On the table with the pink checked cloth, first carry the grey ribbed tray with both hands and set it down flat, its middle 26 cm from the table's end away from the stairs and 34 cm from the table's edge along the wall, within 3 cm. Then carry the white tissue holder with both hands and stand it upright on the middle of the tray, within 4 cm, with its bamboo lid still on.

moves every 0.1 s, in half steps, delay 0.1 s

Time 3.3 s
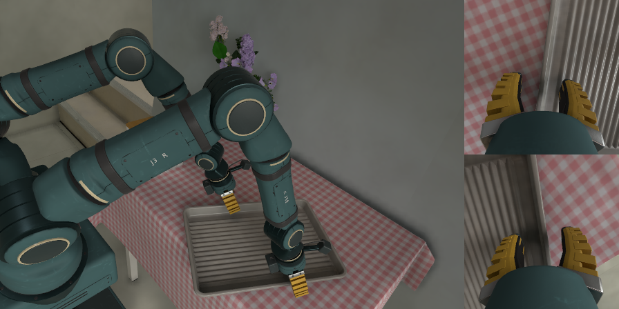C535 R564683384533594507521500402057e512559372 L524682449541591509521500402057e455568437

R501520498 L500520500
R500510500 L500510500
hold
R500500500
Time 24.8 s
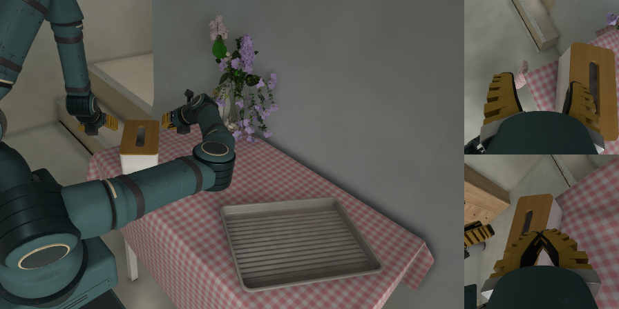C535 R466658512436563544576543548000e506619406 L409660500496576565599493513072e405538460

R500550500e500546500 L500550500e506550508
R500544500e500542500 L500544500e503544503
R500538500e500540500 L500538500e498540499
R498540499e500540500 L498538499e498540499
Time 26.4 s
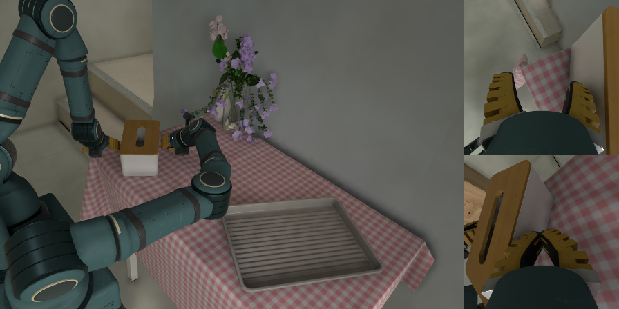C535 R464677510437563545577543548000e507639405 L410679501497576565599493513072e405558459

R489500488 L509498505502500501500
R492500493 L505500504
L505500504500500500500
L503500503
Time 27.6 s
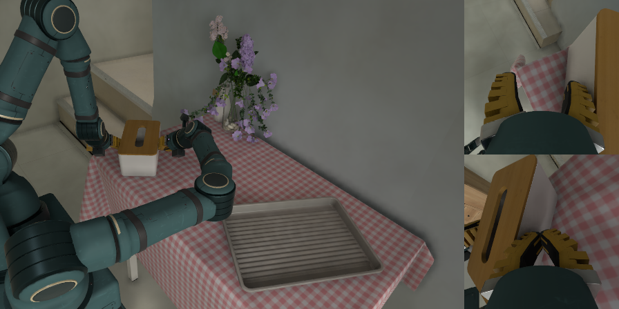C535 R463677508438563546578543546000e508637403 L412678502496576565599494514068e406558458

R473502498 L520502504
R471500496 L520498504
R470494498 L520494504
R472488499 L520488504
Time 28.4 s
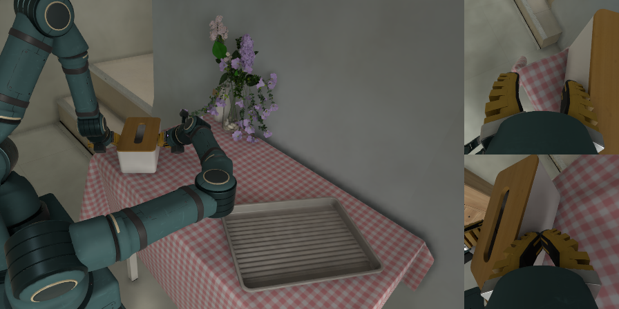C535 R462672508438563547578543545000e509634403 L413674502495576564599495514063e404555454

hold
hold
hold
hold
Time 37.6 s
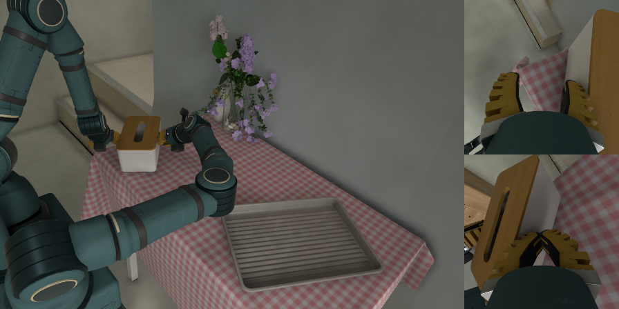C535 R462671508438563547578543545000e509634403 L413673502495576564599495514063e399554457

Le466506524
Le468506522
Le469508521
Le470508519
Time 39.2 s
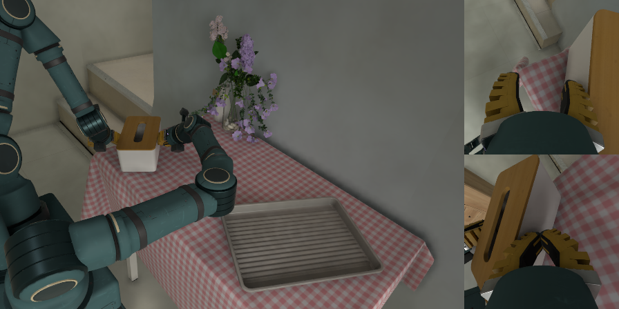C535 R462672508438563547578543545000e509633403 L413674502494576564599495514063e373563473

Re486444517
Re483448517
Re480448517
Re479456519
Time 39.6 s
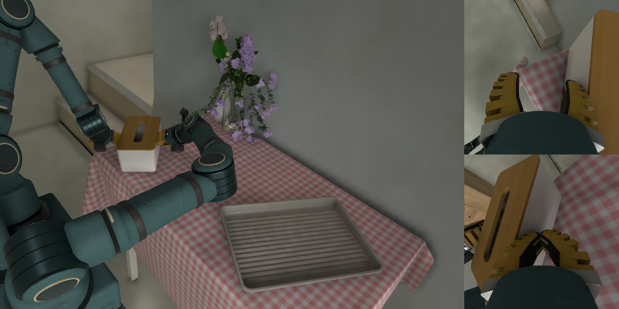C535 R462672508438563547578543545000e507621405 L413674502495576564599495514063e372563473

Re476454519
R469502499499496502500e473456519
Re472460520
R467502495499498502500e477466514 L519494503503504497500
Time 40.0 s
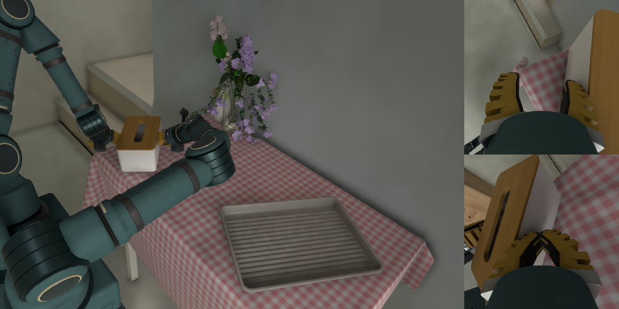C535 R462671508438563547578543545000e505614406 L413674502495576564599495514063e372563474

R458500490500504500500 L510494506503510497500
R448500484500510500500 L501492511501516498500
R438500480499516502500 L490492518501524498500
R430500480499520502500 L482492521501528496500
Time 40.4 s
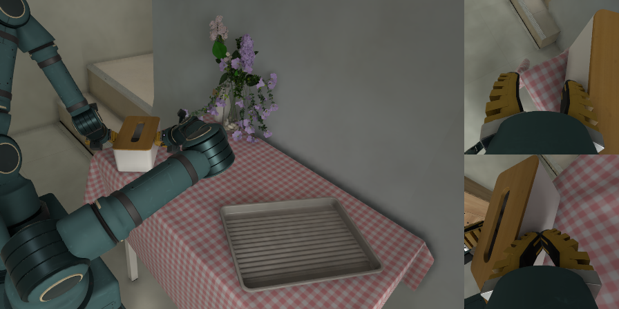C535 R459671506443563553582543537000e503605405 L409673504500576564600496505062e368562471

R423500479499524502500 L478492526501532496500
R419498480497526500500 L477494530501534496500
R418498485497528500500 L478492531503536497500
R416500491500528500500 L480492535503536497500
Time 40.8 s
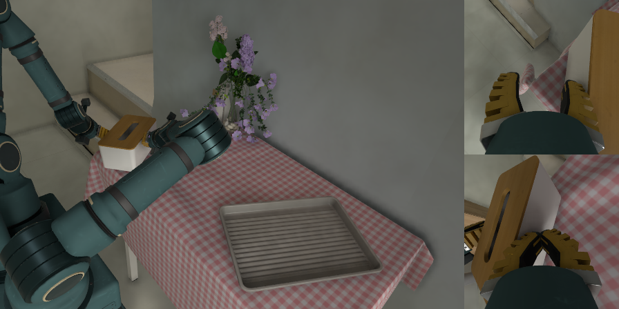C535 R450671502454563562588543521000e500597404 L401673510513577563599495486063e361560467

R415502498500528500500 L481490537503536497500
R415504506498528499500 L481490537501534496500
R414506510500528497500 L483492535500534494500
R415506516500530497500 L483490538500536494500e447514494
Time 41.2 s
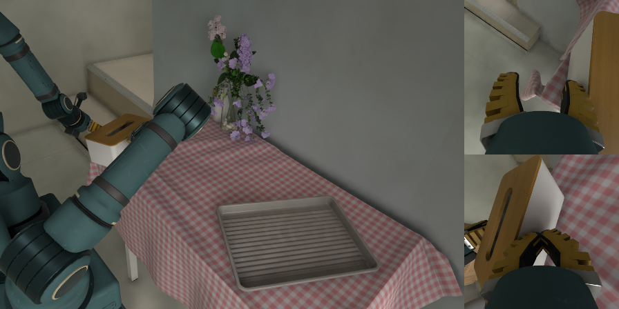C535 R440670499469563571590545500000e488585408 L395673519526577558593496463063e354560465

R418508524500530497500 L487490539500536494500e435524496
R420510531501530496500 L490490542500538494500
R423512537501530496500 L496490541500538494500
R426504534503532497500 L503496542498540496500
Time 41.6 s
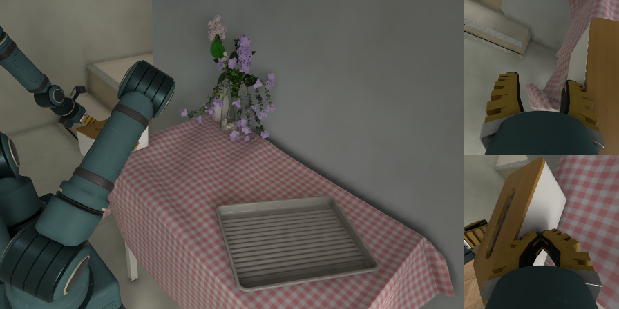C535 R428672502488564576587544476000e463577416 L388672532541577549580496440062e338567466

R433494532501530498500 L513498540498538496500
R433492537500530500500 L513498543497536497500
R438492541499528502500 L517496544497534500500
R444488544496528505500e393510511 L523494544496534502500
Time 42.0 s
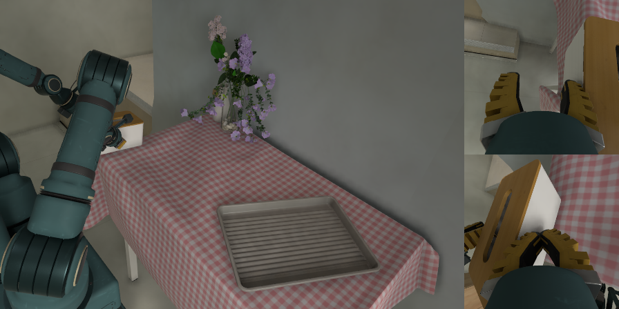C535 R419671506506565576579544456000e441576420 L387672544551578537564495423062e320586469

R445486548496530507500e403516508 L526494543493534505500
R443484554496528510500e421526511 L526494543493534508500
R443484557496528510500e447536518 L527492545494534510500
R445482561495526512500e468546525 L526490543494534510500
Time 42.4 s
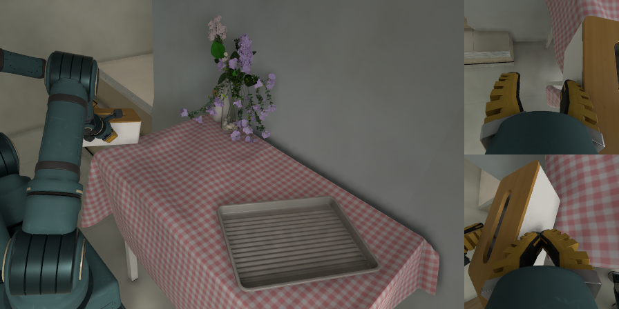C535 R412670514519568571564546438000e427580422 L388670557553582522546495411061e321600478

R446482562495526515500 L524492539494532510500
R448484563497526516500 L522496535494530510500
R454486563497524516500 L522496532494530510500
R456492560498522514500 L519494527494528510500
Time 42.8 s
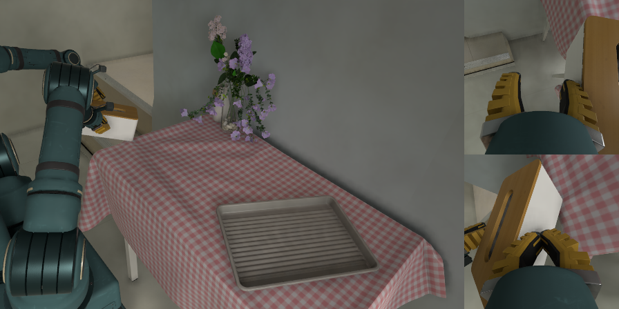C535 R404667522527572564546548426000e423589426 L390669569548587509528494404058e333609489

R464496556498518514500 L516494519495524509500
R468498549498512514500 L511490509498520509500
R473500543498506514500 L501492498496514510500
R477502536500500513500 L492492491
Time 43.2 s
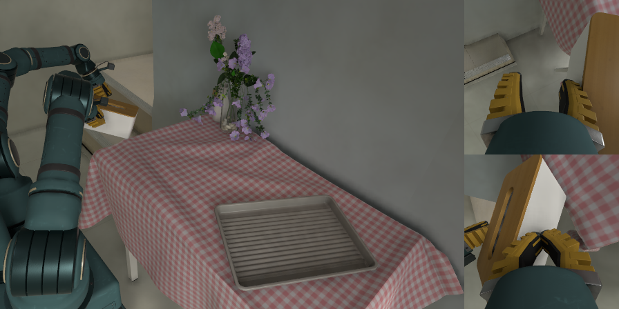C535 R400666527530575560535550420000e421596429 L392668575544590503517495402056e342613495

hold
L496492483496504505500
hold
hold
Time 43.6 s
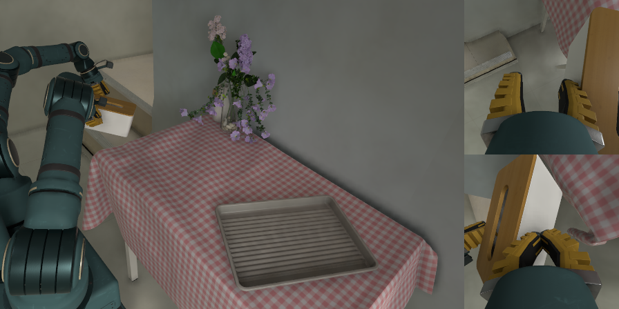C535 R397667528527576559533550420000e421597430 L389667576542591503517495402055e343613495

L513502479
hold
hold
hold
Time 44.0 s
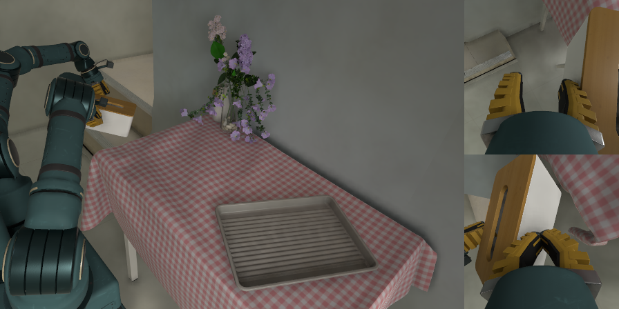C535 R398667528527576559533550420000e421598430 L390667576542591502517495402055e343613495

hold
hold
hold
hold
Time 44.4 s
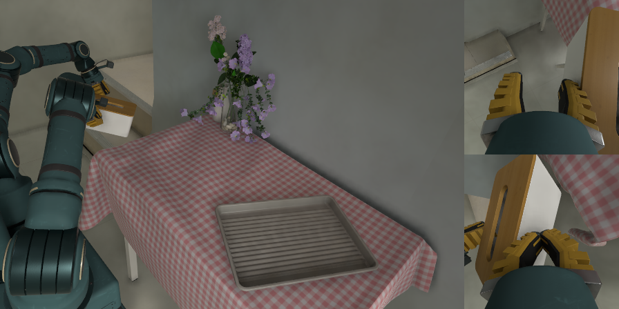C535 R398667528527576559533550420000e421598430 L390667576542591502516495402055e343613495

hold
hold
hold
hold
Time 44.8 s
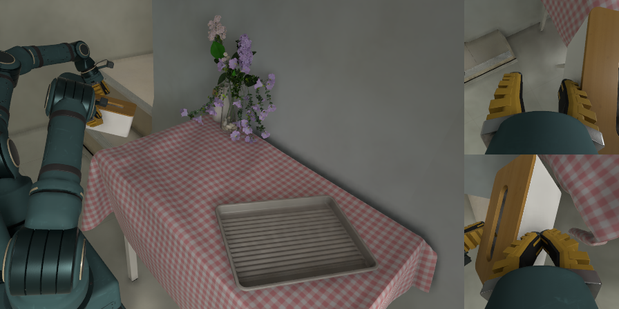C535 R398667528527576559533550420000e421598430 L390667576542591502516495402055e343613495

hold
hold
hold
hold
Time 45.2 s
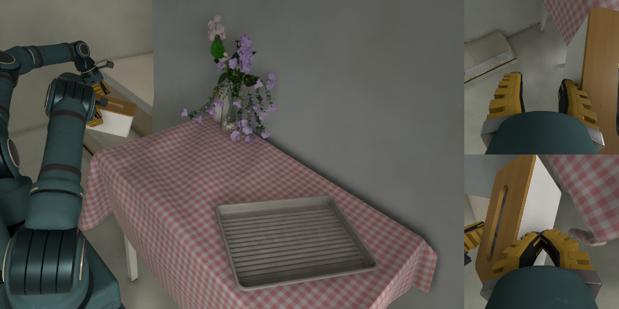C535 R398667528527576559533550420000e421598430 L390667576542591502516495402055e343613495

hold
hold
hold
hold
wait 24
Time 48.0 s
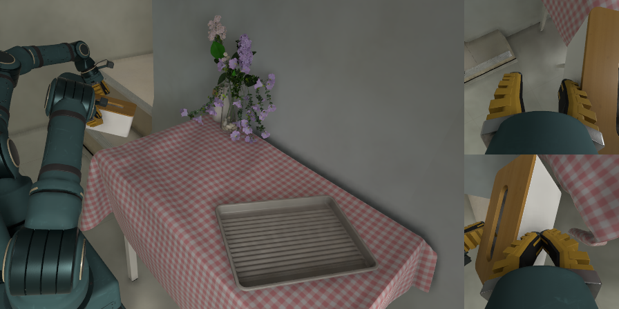C535 R398667528527576559533550420000e421598430 L390667576541591502516495401055e343613495

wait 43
R505484515 L524494473
R517474504 L534484463
R533466492503498500500 L546476456497502497500e484474488
R544468483503498497500 L554476449498502496500
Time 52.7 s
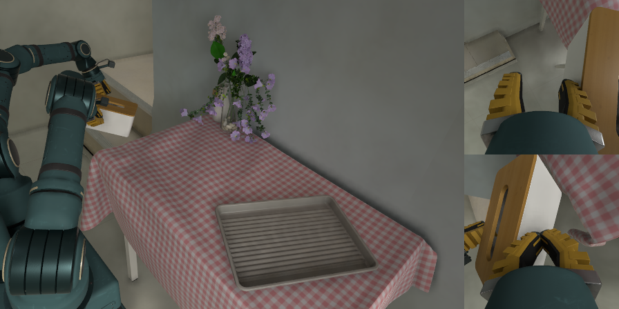C535 R401664526527576559533551420000e424591428 L393665574541591502516495402057e342610494

R556476472503496497500 L567482441500500494500
R571482458504496495500e533436468 L577486432500500494500
R582488452504496493500e527438463 L588490423501500493500
R583494450505496491500 L589496418504498490500
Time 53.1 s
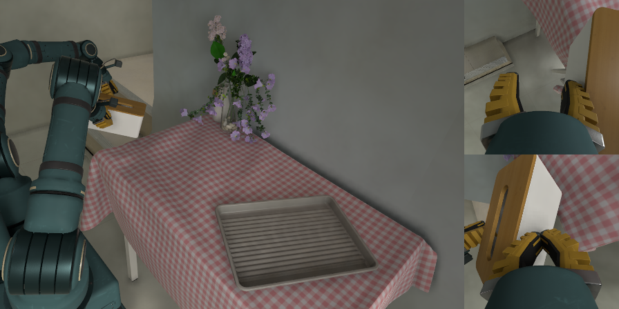C535 R414660515528574561536551422000e431577420 L406661564545589504517495402064e340603491

R584500449505494488500 L589500416502498489500
R587498445505494488500 L589498413502498489500e496468486
R584498449505494488500 L587498414502498489500e502470489
R584500449506494487500 L587500414503498487500e512468492
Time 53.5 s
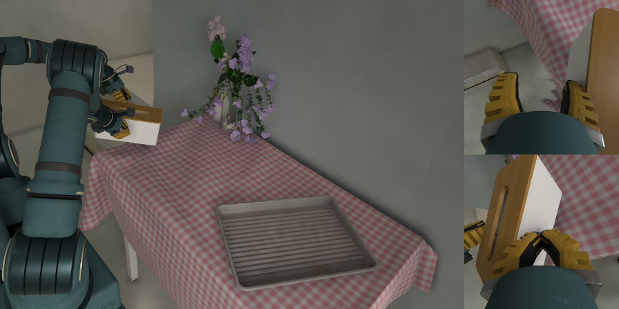C535 R433661501531570564542550424000e436566412 L422661550551585508521497402064e339597488

R584500449508494488500 L590500414504498490500e524464494
R585500447506496490500 L591500413502498491500e535462496
R584500449505496491500 L590500414502500491500e547460498
R583500450504496493500 L590500417501502493500
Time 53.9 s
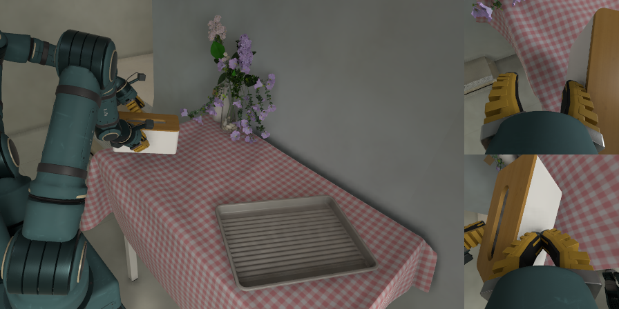C535 R449662489534566567548549427000e444562406 L437661537557581513524499403064e344592488

R586498450504498495500 L596500416500502494500
R587498451503498497500 L599500416
R586496453 L598500418
R586496453 L598498418
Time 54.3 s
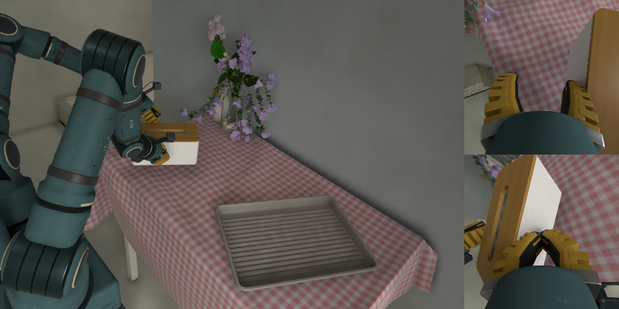C535 R471662473536564568551548429000e463558396 L458661522560579514524499403064e362581487

R586496453 L598498418500502500500
R586496453 L598498418e602466477
R587496451 L600498418
R586496453 L599498419
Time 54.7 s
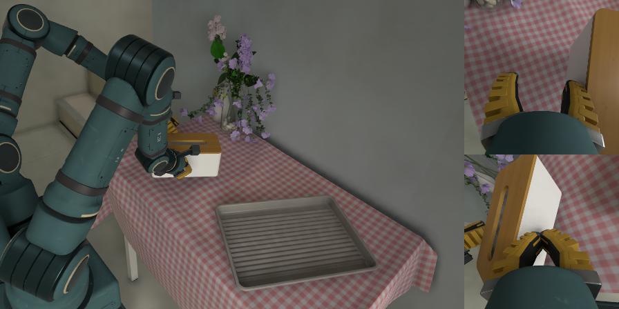C535 R487662461536564568551548428000e474557387 L474661510559579514525499403064e378576484

R586496453 L599498419
R587496451 L599498416
R587496451 L599498416e591496468
R589496452 L600496418e586504471
